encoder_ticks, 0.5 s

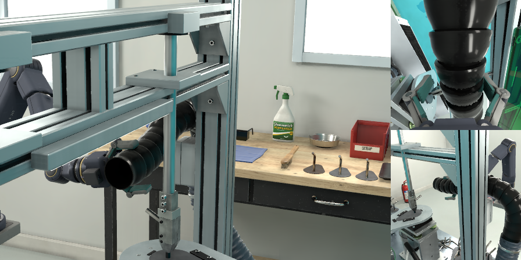R joints -24 22 -46 126 -13 -68 -54, 642 -106 1259, 98 -7 20, -21 -19 96, 96. Camera 1202 -1295 1660, -34 91 -23, 94 35 2
1780,2301,1521,3477,1897,1278,1435,96

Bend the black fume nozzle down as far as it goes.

1790,2290,1545,3486,1877,1322,1511,96
